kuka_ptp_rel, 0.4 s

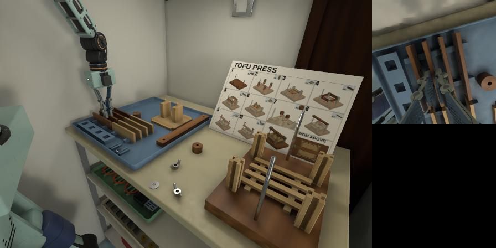R joints -65 43 -10 103 12 35 116, 302 412 53, 0 -1 -100, 93 37 0, 7. Torso joints 405. Base. Camera 232 -384 382, 45 77 -46, 87 -49 2

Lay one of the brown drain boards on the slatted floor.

PTP_REL {A1 -0.04, A2 -0.23, A3 -0.06, A4 0.03, A5 -0.04, A6 0.19, A7 0.02}
GRIP(0.0)
